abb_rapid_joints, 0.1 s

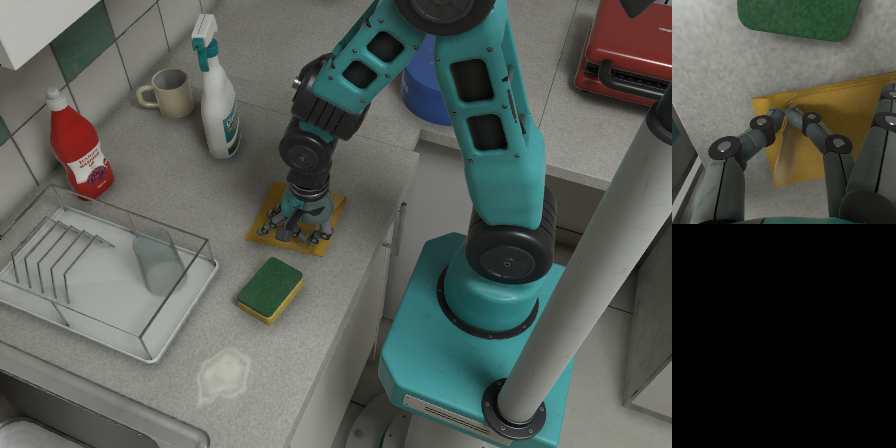R joints -7 16 142 0 19 5, 321 36 37, 6 0 -100, 100 3 6, 0, tips 0 -6 122, 19 74 118, 0 6 124, -19 74 118. Camera 47 579 833, 24 -58 -78, -92 -39 0
MoveAbsJ [-7.0,15.8,141.9,0.2,19.0,5.3], vmax, fine, tool0;
g_MoveTo 0.0;
Set_thumb [0.0,-6.2,122.2];
Set_index [19.3,74.3,118.0];
Set_middle [0.0,6.3,124.4];
Set_ring [-19.3,74.3,118.0];

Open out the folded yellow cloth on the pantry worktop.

MoveAbsJ [-5.7,17.4,137.1,0.5,24.7,13.4], vmax, fine, tool0;
Set_thumb [0.0,20.4,104.7];
Set_index [19.3,74.5,118.1];
Set_middle [0.0,-32.7,93.5];
Set_ring [-19.3,74.5,118.1];
